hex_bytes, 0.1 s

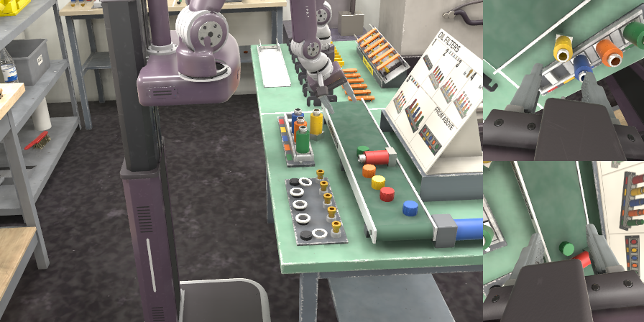R 264 629 1499, 49 83 24, 87 -50 -5, 60. L 218 635 1665, 0 100 0, -69 0 -72, 56. Base. Camera 1683, -2 47 88, 100 4 0

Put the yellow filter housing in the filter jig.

71386683B8C57B06685C57E78038BD800800800669800800800
